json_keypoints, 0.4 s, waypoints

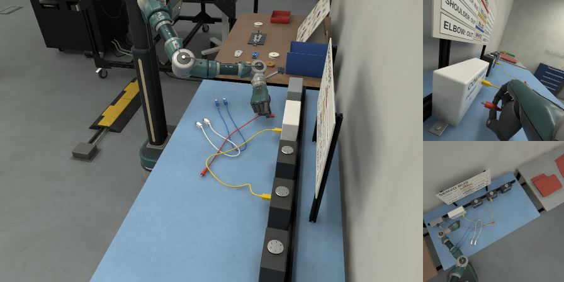R 646 -446 38, 36 -33 -87, -4 -94 34, 1, tips 17 35 106, 18 57 108, 7 46 62, -10 43 55, -22 42 50. Base. Camera 717 -1608 845, -21 75 -63, 97 24 -3
{"arm": {"points": [602.6, -405.9, 142.8, 646.8, -435.9, 34.8, 645.9, -455.9, 42.1], "thumb": [17.4, 34.9, 105.8], "index": [18.5, 56.8, 107.7], "middle": [6.5, 45.6, 62.1], "ring": [-10.1, 43.0, 55.5], "little": [-22.2, 42.4, 50.1]}, "base": [0.0, 0.0, 0.000]}

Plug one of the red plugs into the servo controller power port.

{"arm": {"points": [624.1, -407.6, 140.0, 668.9, -438.5, 32.5, 668.0, -457.3, 39.4], "thumb": [18.9, 43.3, 101.7], "index": [20.3, 48.9, 103.5], "middle": [6.5, 45.6, 62.0], "ring": [-10.4, 42.3, 55.8], "little": [-21.7, 41.9, 50.5]}}
